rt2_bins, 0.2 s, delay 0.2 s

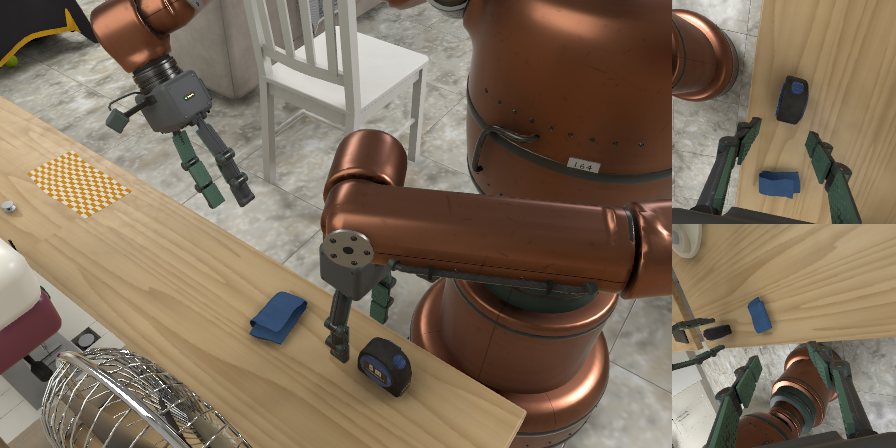R 560 -356 889, 0 52 -85, 0 -85 -52, 72. L 600 -76 825, 0 0 -100, 100 -7 0, 70. Camera 971 173 1466, -56 -43 -71, -61 80 -1

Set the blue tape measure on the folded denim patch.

0 116 116 134 112 127 130 16 127 136 122 127 128 129 131
